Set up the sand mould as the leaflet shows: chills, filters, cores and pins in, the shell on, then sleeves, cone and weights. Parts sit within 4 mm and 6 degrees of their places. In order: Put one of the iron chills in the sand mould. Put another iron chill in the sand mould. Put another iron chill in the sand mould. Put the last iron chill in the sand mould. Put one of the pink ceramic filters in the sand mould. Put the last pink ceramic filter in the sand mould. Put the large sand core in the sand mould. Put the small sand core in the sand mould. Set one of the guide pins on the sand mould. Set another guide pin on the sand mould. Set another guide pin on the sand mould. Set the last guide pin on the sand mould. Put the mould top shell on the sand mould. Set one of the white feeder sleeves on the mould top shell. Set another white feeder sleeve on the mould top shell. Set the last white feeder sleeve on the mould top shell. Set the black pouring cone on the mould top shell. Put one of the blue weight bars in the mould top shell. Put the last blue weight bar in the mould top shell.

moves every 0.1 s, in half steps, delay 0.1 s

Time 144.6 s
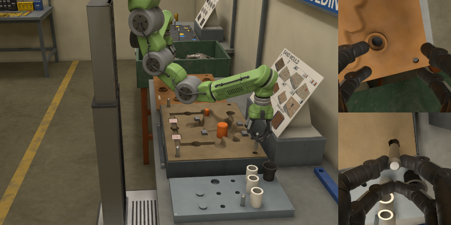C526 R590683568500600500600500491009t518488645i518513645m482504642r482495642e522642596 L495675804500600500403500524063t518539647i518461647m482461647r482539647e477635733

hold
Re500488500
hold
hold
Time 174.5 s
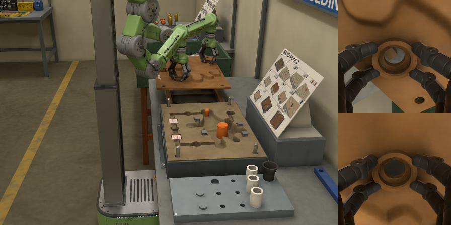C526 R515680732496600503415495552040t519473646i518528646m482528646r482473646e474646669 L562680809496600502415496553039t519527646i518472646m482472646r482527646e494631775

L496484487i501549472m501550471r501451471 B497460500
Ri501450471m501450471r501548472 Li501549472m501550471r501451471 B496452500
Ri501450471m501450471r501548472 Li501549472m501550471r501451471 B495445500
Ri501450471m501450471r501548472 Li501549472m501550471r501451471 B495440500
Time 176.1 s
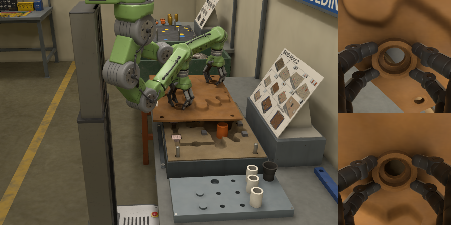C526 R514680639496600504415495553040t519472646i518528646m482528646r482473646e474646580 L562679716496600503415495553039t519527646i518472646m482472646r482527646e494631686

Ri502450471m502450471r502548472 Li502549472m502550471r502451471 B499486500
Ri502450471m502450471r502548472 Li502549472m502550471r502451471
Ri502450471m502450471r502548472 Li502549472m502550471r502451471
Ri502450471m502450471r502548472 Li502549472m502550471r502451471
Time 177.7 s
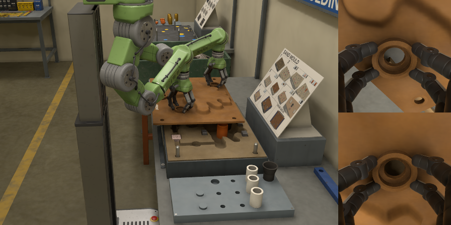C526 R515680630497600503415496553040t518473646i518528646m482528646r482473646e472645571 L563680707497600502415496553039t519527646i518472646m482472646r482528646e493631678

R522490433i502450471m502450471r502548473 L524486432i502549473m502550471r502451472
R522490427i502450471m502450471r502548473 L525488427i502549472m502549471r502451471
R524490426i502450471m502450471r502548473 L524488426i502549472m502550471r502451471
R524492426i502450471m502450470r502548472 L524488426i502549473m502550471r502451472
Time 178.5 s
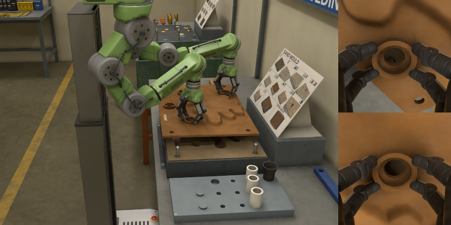C526 R526680603497600503415495553040t518472646i518528646m482528646r482473646e464642565 L573679680496600502415496553039t519527646i518472646m482472646r482527646e499628670

R515492448i502450471m502450471r502548473 L516490447i502549472m502549471r502451471e523500484
R513494458i502450471m502450471r502548473 L513492458i502549473m502550471r502451472e522502485
R507500472i502450471m502450471r502548473e505492506 L507498472i502549473m502550471r502451472e516500491
R502504485e492470500 L502500485i502549473m502550471r502451472e512500495
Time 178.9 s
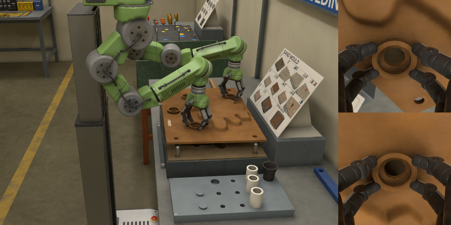C526 R530680592497600503415495553040t518472646i518528646m482528646r482473646e462641565 L578680668497600502415496553039t519527646i518472646m482472646r482527646e503628667

R497504494e493472498 L497500494i502549472m502549471r502451471e507502496
Re499484501 L496494498i502549472m502549471r502451471e507494499
R494490500 Li502549472m502549471r502451471e506494500
Li502549473m502550471r502451472
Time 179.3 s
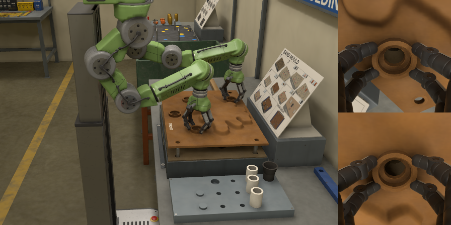C526 R531683590497600503415496553040t518472646i518528646m482528646r482473646e461638565 L579682666497600502415496553039t519527646i518472646m482472646r482527646e503629666

Li502549473m502550471r502451472
R496492501500500500500 L497490500500500500500i502549473m502550471r502451472
R496496501499500499500 L497496500i502549473m502549471r502451472
R494500500 L496500498500500500500i503549473m502549471r502451472
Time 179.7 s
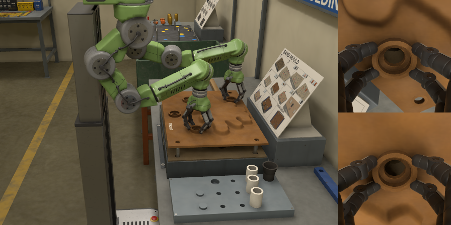C526 R531683590497600503415496553040t518472646i518528646m482528646r482473646e461638565 L579682666497600502415497553039t519527646i518472646m482472646r482527646e503629666

R494500500 L496500498500500500500i503549472m502549471r503451471
R494500500 L494498500i503549473m502550471r503451472
R496500501 L496500501i503549473m503550471r503451472
R496502501 L496500501i503549473m503550471r503451472
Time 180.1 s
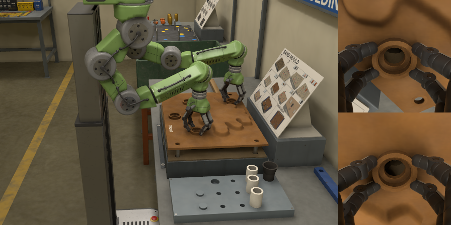C526 R531685590498600502415498553040t518473646i518528646m482528646r482473646e460640565 L579684666498600501415498553039t519527646i518472646m482472646r482528646e502631666

R494502500 L496500498i503549473m503550471r503451472
R496500498 L496498498i503549473m503550471r503451472
R494500500 L496500498i503549473m503549471r503451472
R494500500 L497500500i503549473m503549471r503451471
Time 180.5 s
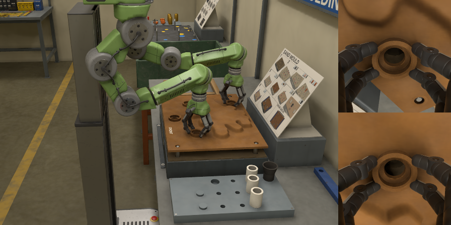C526 R531687590498600502415498553040t518473646i518528646m482528646r482473646e460641565 L579687666498600501415498553039t519527646i518472646m482472646r482528646e502632666

R494500500 L496500498i503549473m503550471r503451472
R497502500 L496498498i503549473m503550471r503451472
R497502500 L496498501i503549473m503550471r503451472
R494500500 L497500500i503549473m503549471r503451471
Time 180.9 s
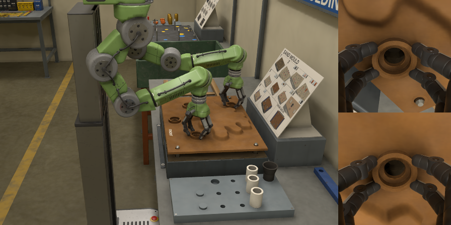C526 R531690590498600502415498553040t518472646i518528646m482528646r482473646e460642565 L579690666498600501415498553039t519527646i518472646m482472646r482528646e502633666

R494500500 L496500498i503549473m503549471r503451471
R494500500 L496498498i503549473m503550471r503451472
R496500498 L494498500i503549473m503550471r503451472
R496500498 L497498500i503549473m503550471r503451472
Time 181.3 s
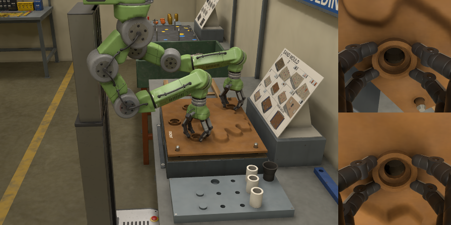C526 R531693590498600502415498553040t518473646i518528646m482528646r482473646e459643565 L579692666498600501415498553039t519527646i518472646m482472646r482528646e502634666

R496500501 L497500500i503549473m503550471r503451472
R496500501 L497500500i503549473m503550470r503451471
R494502500 L494500500i503549473m503550471r503451471
R496502498 L494500500i503549473m503550470r503451471
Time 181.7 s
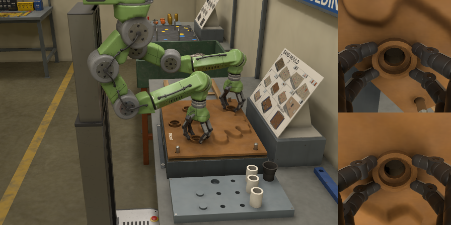C526 R531695590498600502415498553040t518473646i518528646m482528646r482473646e459644565 L579695666498600501415498553039t519527646i518472646m482472646r482528646e502634666

R496500498 L496500498i503549473m503549471r503451471
R494498500 L496496498i503549473m503550471r503451472
Li503549473m503550470r503451471
Rt500536483i500451472r500548472 Li503549473m503550470r503451471
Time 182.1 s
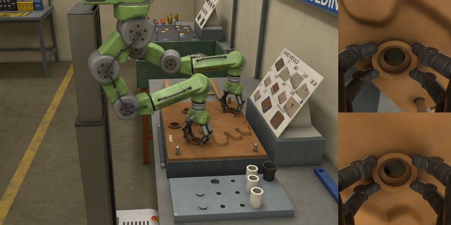C526 R531697590498600502415498553040t518473646i518528646m482528646r482473646e459645564 L579697666498600501415498553039t519527646i518472646m482472646r482528646e502635666

Li503549473m503549471r503451471
Li503549473m503549471r503451471
R496486498500500500500 L496486498500500500500i503549473m503549471r503451471
Li503549473m503549471r503451471
Li503549473m503550470r503451471
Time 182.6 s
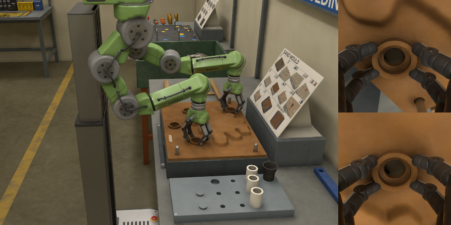C526 R531697590499600501415498553040t519473646i518528646m482528646r482473646e459645564 L579697666498600501415498553039t519527646i518472646m482472646r482527646e502635666

R497488500 Li503549473m503550470r503451471
R496486498500500500500 L496486498500500500500i503549473m503550470r503451471
Li503549473m503550470r503451471
Li503549473m503550470r503451471
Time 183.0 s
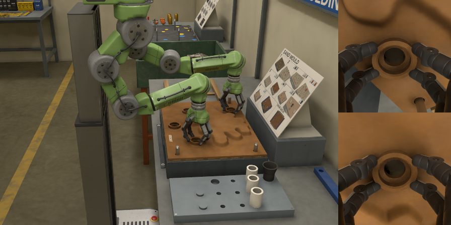C526 R531696589499600501415498553040t519473646i518528646m482528646r482473646e459645564 L579696666499600500415499553039t519527646i518472646m482472646r482528646e502635666

Li503549473m503549471r503451471
Li503549473m503550470r503451471
R496502501t499519494i500472490m500472490r500527490 L497498500t499480494i502528491m502529490r502472490
Rt500499500i500499500m500499500r500501500 Lt500501500i500501500m500501500r500499500
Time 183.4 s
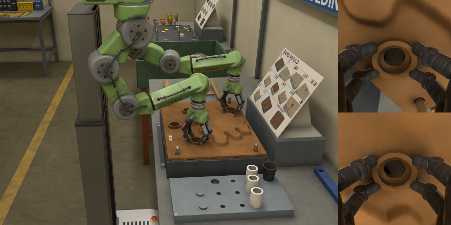C526 R531696590499600501415499553040t519473646i518529646m482528646r482473646e459644564 L579696666499600500415499553039t519527646i518472646m482472646r482528646e501635666

R494496500i500501500m500501500r500499500 L494496500i500499500m500499500r500501500
Rt500499500i500501500m500501500 Lt500501500i500499500m500499500r500501500
Rt500500499i500502500m500501500r500500499 Lt500501500i500499500m500499500r500501500
Rt500499500i500502500m500502500r500499500 Lt500502500i500499500m500499500r500501500
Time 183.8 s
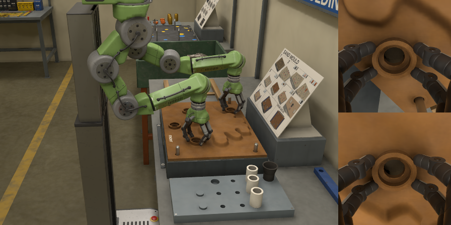C526 R531697590499600501415498553046t519469646i518531646m482530646r482470646e459645564 L579696666499600501415499553045t519530646i518469646m482469646r482530647e502635666

Rt500492500i500509500m500509500r500491500 Lt500509500i500492500m500492500r500509500
Rt499490500i500508500m500510500r500489500 Li500490500m500490500r500510500
Rt499493500m500507500r500492500 Li500493500r500507500
Rr500497500 Lt499502500m500497500
hold
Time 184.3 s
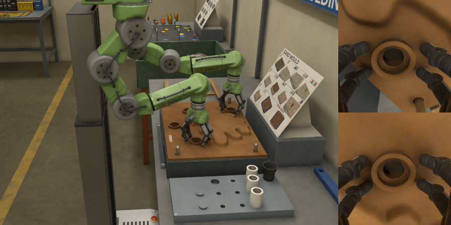C526 R531697590499600501415498553063t519460646i518539646m482539646r482460646e459645564 L578696666498600501415498553063t519539646i518460647m482460646r482539647e502635666

hold
hold
Lm500501500
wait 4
R499496501501500501500 L497498500501500501500
hold
L499498501
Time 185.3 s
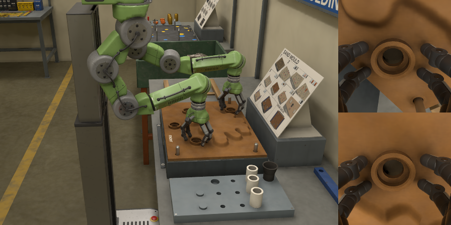C526 R531696590498600502415497553063t519460646i518539646m482539646r482460646e459644565 L578696666498600501415497553063t518539646i518460646m482460646r482539647e502635666

hold
hold
R500474500500502500500 L500474500
R509452497 L500448506
R541450489 L483440532
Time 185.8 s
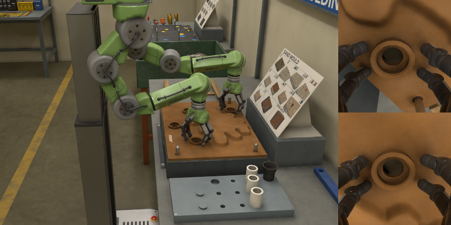C526 R531695590498600502415497553063t519460646i518539646m482539646r482460646e460644565 L578695666498600501415497553063t518539646i518460646m482461646r482539647e503634666

R574464480 L460452562
R599478474499502499500 L446468583
R606490470 L444482590
R603498461499502499500 L441490593
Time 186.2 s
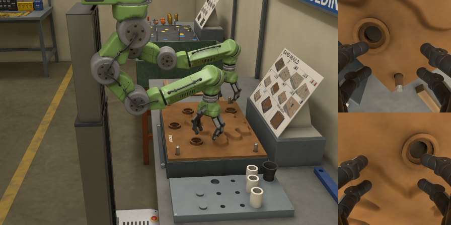C526 R547687585498600502416497554063t519460646i518539646m482539646r482460646e478641570 L570684680498600501415498553063t518539646i518460646m482461646r482539647e494633671

R597502451499502499500 L441490593500500500500
R580504431 L440490591
R564504413499502496500 L439492590
R543504400499504496500 L437492591e477510519
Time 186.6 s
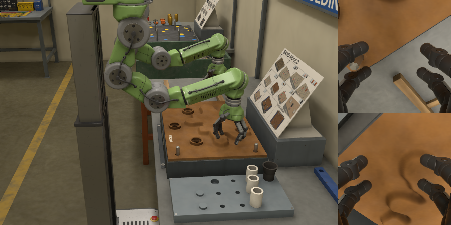C526 R565687576497600502416497555063t519460646i518539646m482539646r482460646e491640570 L560683697499600500415499553063t518539646i518460646m482461646r482539647e488633674

R531504392 L439490593e480510519
R524506390497502497500 L437490591
R522504389497502497500 L439490590
R519506392e530484464 L435494588
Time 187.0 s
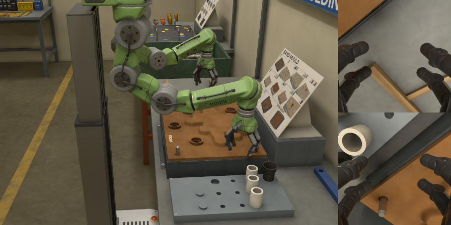C526 R574688551499600502418498557063t519460646i518539646m482539646r482460646e500638562 L546681718499600500415499553063t518539646i518460646m482461646r482539647e482635679

R519510397499502499500 L432492585
R516514409 L426490579501500499500
R511522424497502497500 L422492575
R507526452 L417492569
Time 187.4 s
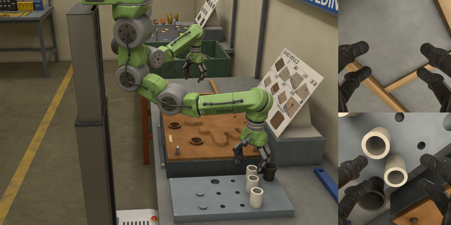C526 R578691531499600502418498558063t519460646i518539646m482539646r482460646e506636555 L532679736500600500415500553063t518539646i518460646m482461646r482539647e478635683

R502528476e504504493 L413490565e482508516
R499520493e503506497 L406492557e490506510
Re500504500 L402494547e477506508
L400492539e474498502
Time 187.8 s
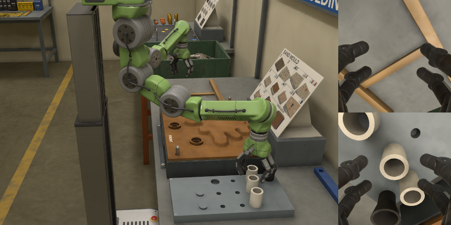C526 R579696526500600501419499558063t519460646i518539646m482539646r482460646e507637554 L513678749500600500415500553063t518539646i518460646m482461646r482539647e474636685

L404492532500500500500e476494501
L413492527
R499500499 L426494520
L446496515
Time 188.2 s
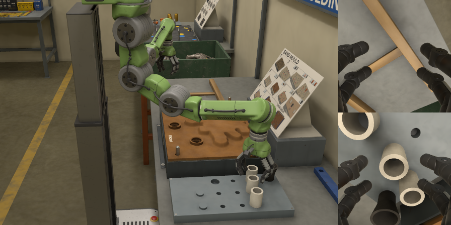C526 R579696526500600501419500558063t519460646i518539646m482539646r482460646e507636554 L496676755501600500415501553063t518539646i518460646m482461646r482539647e470635686

Re500502500 L461496511e493492501
L479498506e497492500
Le500496500
hold
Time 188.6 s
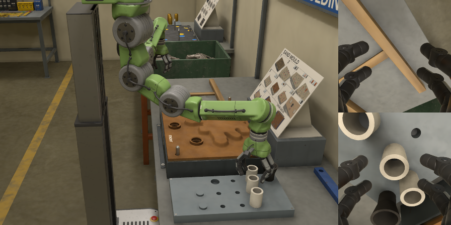C526 R579696526500600501419500558063t519460646i518539646m482539646r482460646e507636554 L488676757500600500415500553063t518539646i518460646m482461646r482539647e468634686

L499498499
R499500499t500503500i500497500m500497500r500503500
R499512499t500508500i500492500m500492500r500508500
R497524497499500501500t500501500i500498500m500498500r500502500
R496530498t500510499i500485498m500484498r500515498
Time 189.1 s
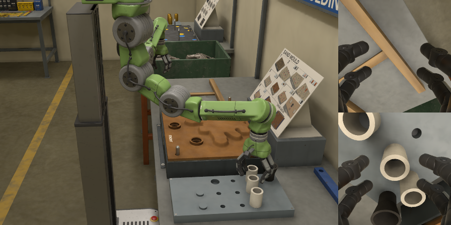C526 R579697526500600500419500558058t519463646i518537646m482537647r482463646e507636554 L488676757500600500415500553063t518539646i518460646m482461646r482539647e468634686

R497526500t500502500i500498500m500498500r500502500
R499516501t500504501i500496501m500496501r500504501
Rt500504500i500493500m500493499r500506500
Rt500519495i500473491m500472491r500527492
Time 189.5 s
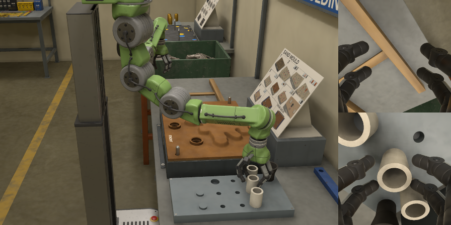C526 R579702525499600500419499558046t519468646i518530646m482530646r482469646e507638554 L488676757500600500415500553063t518539646i518460646m482461646r482539647e468634686

Rt500503499i500496499m500497499r500504499
Rt500498501i500504502m500504502r500496502
Rt500502500i500496500m500499501r500504500
Rt500511498i500484496m500485496r500516496
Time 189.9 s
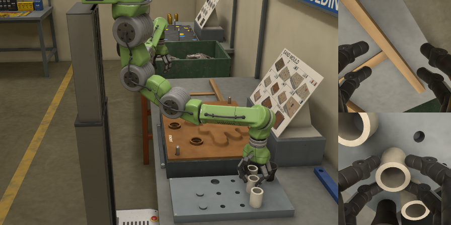C526 R579702526499600500419500558031t519475645i518522645m482521645r482477645e507638554 L488676757500600500415500553063t518539646i518460646m482461646r482539647e468634686

Rt500516495i500476491m500477491r500524491
Rm500481492
Rm500485493r500518492
Rt499513495m500486494r500517493
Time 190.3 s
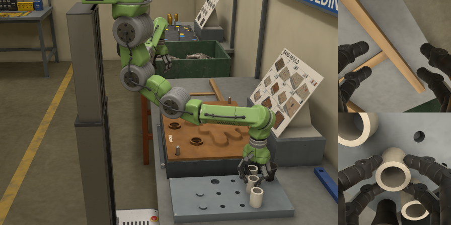C526 R579702526499600500419500558024t519479645i518518645m482514644r482483644e507638554 L488676757500600500415500553063t518539646i518460646m482461646r482539647e468634686

hold
hold
R499468499
R497436500
R497410508
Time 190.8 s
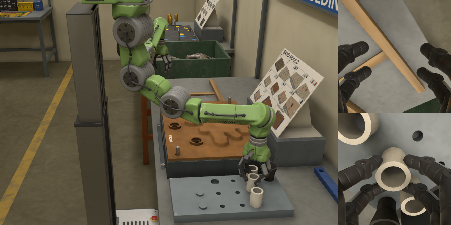C526 R579696525500600500419500558024t519479645i518519645m482514644r482483644e507636554 L488676757500600500415500553063t518539646i518460646m482461646r482539647e468634686

R489408524
R480428557
R470460588
R464482605
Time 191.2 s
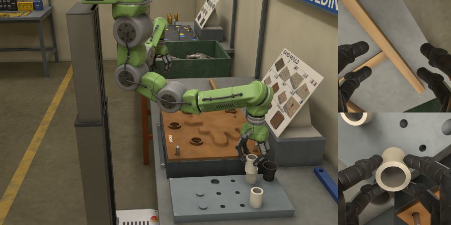C526 R576683534500600500419500558024t519479645i518518645m482514644r482483644e505633556 L488676757500600500415500553063t518539646i518460646m482461646r482539647e468634686

R461490608m500487495
R461492608
R462494606
R462496606
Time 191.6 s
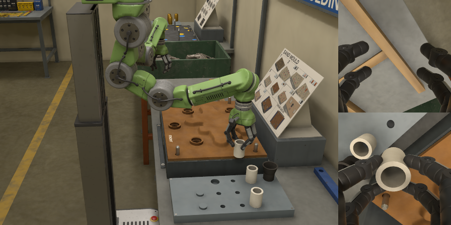C526 R568680556500600499419501558024t519479645i518519645m482514644r482483644e495635565 L488676757500600500415500553063t518539646i518460646m482461646r482539647e468634686

R462494606
R459494606
R457494606503500500500
R455494605
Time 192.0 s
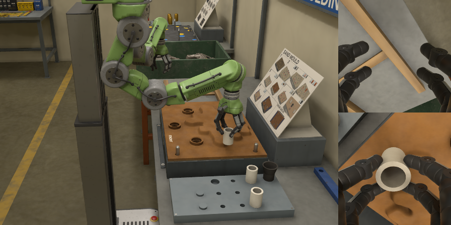C526 R561679578500600499419501558024t519479645i518519645m482514644r482483644e488637570 L488676757500600500415500553063t518539646i518460646m482461646r482539647e468634686

R455494605
R455494605
R452494604e490496515 Le500502500
R452494604e495496518
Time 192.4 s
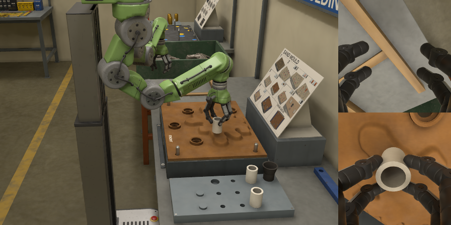C526 R552678600500600499419501558024t519479645i518519645m482514644r482483644e483638573 L488676757500600500415500553063t518539646i518460646m482461646r482539647e468634686

R452494604e501498521
R454492603e503494524 Le500502500
R454492603e509492530
R454492603e511496536
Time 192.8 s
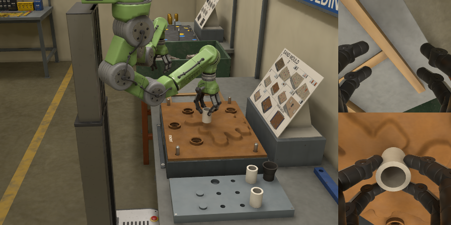C526 R543677622500600499419501558024t519479645i518519645m482514644r482483644e483637577 L488676757500600500415500553063t518539646i518460646m482461646r482539647e468635686

R452494604503498500500e513500543
R452492604t499513495i501479491m501487495r501516494e513498546 Le499494499
R452492602e512496551
R454492600e509492554
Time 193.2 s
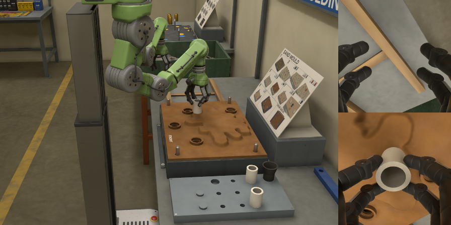C526 R534676644500600499418501557024t519479645i518519645m482514644r482483645e486636586 L488676758500600500415500553063t518539646i518460646m482461646r482539647e468635686

R456498596e509498557 Le500500500
R463510578
R474524554
R486532526
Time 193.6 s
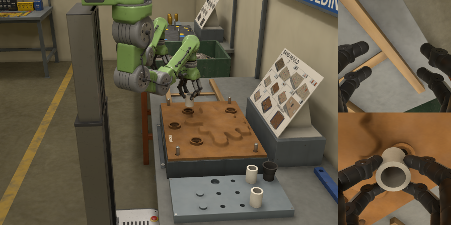C526 R526677662500600499418501557024t519479645i518519645m482514644r482483645e488635598 L488676758500600500415500553063t518539646i518460646m482461646r482539647e468634686

R494532508
R497520500i501479491m501488496r501516494
R497506497
Ri501478491m501487496r501516494
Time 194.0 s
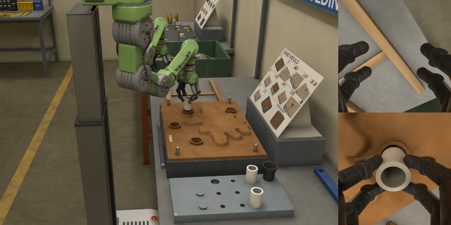C526 R525683665500600500418500557024t519479645i518519645m482514644r482483645e488638599 L488676757500600500415500553063t518539646i518460646m482461646r482539647e468634685

Ri501478490m501487495r501516494
hold
Ri501478491m501487495r501517494
Ri501479491m501488495r501517494
R499500496i501479491m501488495r501517494
Ri501478490m501487495r501516493
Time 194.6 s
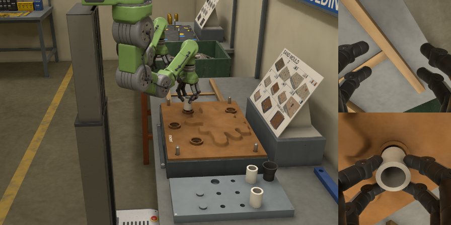C526 R525683665500600500418500557024t519479645i518518645m482514645r482483645e488639599 L488676758500600500415500553063t518539646i518460646m482461646r482539647e468634686

Ri501478490m501487495r501516493
Ri501478490m501488495r501517493
R499498499t499514495i501478490m501488495r501516493
Ri501478490m501488495r501516493
R499500501i501478490m501487495r501516493
R499504501i501478491m501487495r501516494
R500508500i501478491m501488495r501516494
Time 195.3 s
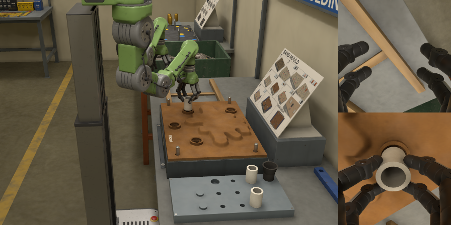C526 R525683665500600500418500557024t519479645i518518645m482514645r482483645e488639599 L488676758500600500415500553063t518539646i518460646m482461646r482539647e468634686

R499510499i501478490m502488495r501516493
R499510499i501478490m502488495r502516493
R497510497i501478490m502488495r502516493
R497508497i502478490m502488495r502516493
